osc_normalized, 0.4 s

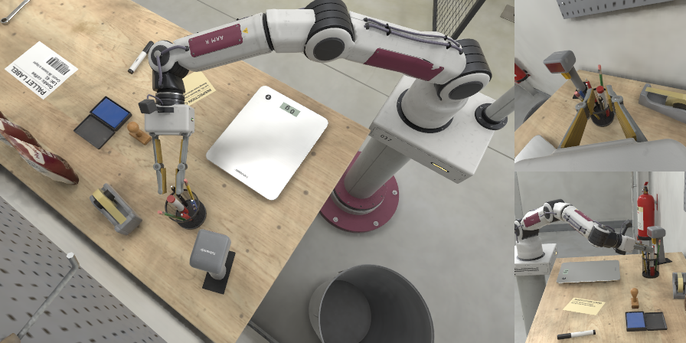R 664 -406 148, 76 50 -42, 55 -83 1, 26. Camera 720 -99 794, -28 -24 -93, -57 82 -4

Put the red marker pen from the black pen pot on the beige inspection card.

[0.072, 0.044, -0.040, 0.006, -0.001, 0.007, 0.64]
